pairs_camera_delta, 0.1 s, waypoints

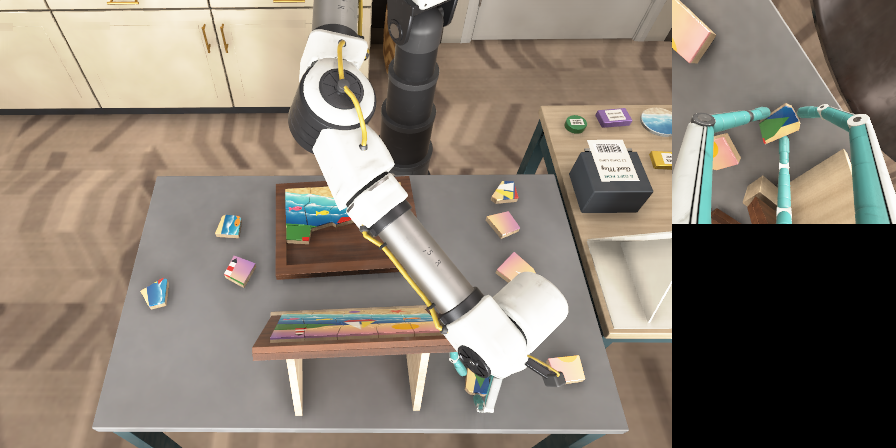R 244 270 895, 2 56 83, -93 32 -19, 43, tips 0 -29 199, 24 14 200, -24 14 200. Base. Camera 1734, -2 -56 -83

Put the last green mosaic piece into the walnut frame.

position x=+0 y=+0 z=+0 grip=-18 thumb thumb_x=+0 thumb_y=+4 thumb_z=-1 index index_x=-4 index_y=-2 index_z=+0 middle middle_x=+4 middle_y=-2 middle_z=+0 | base forward=+0 left=+0 turn_left=+0.0
